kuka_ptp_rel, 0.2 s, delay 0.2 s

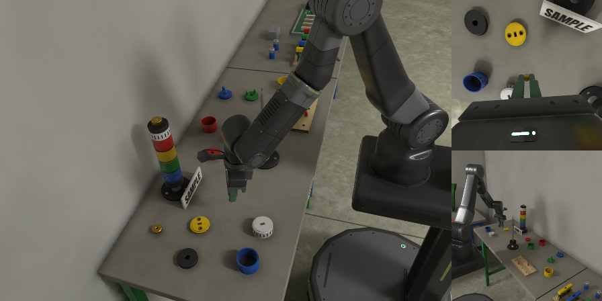R joints -38 41 98 -4 32 17, 488 239 97, 15 7 -99, 41 -91 0, 11. Torso joints 520. Base. Camera 200 856 911, 31 -66 -69, -94 -33 -10

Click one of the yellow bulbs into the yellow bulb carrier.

PTP_REL {A1 0.80, A2 4.26, A3 -7.46, A4 0.53, A5 3.24, A6 -1.73}
GRIP(0.0)
